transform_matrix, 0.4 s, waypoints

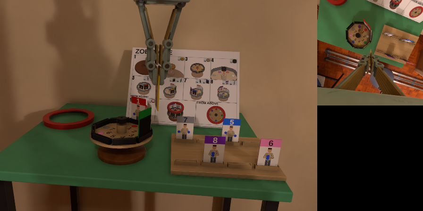R 573 459 250, 0 0 -100, 20 -98 0, 1. Camera -74 413 377, 95 6 -30, 7 -100 3
matrix: 0.981 0.196 0.000 0.573 0.196 -0.981 0.002 0.459 0.001 -0.002 -1.000 0.250; gripper: 0.001

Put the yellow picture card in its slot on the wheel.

matrix: 0.967 -0.253 -0.003 0.571 -0.253 -0.967 0.005 0.483 -0.004 -0.005 -1.000 0.251; gripper: 0.000
